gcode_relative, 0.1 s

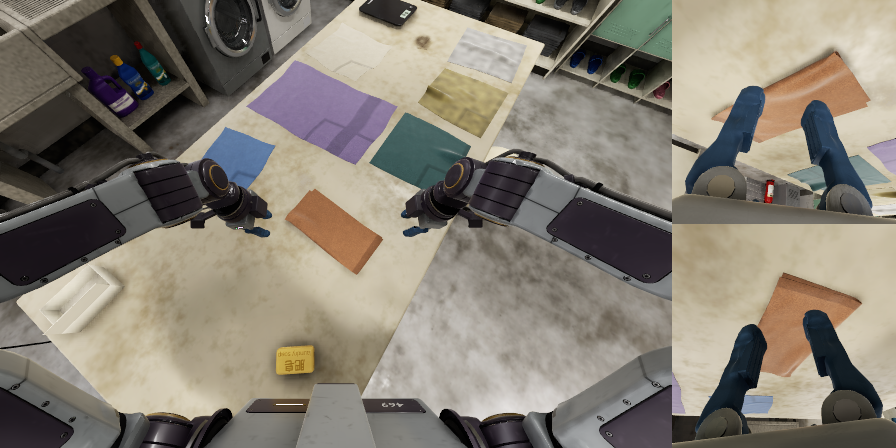R 401 -164 953, 1 24 -97, -100 0 -1, 28. L 399 163 953, 1 -24 -97, 100 0 1, 28. Base. Head 0 69. Camera 216 0 1422, 36 0 -93, 0 -100 0

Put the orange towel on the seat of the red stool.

M100 (base) -1.5 -27.7 3.7
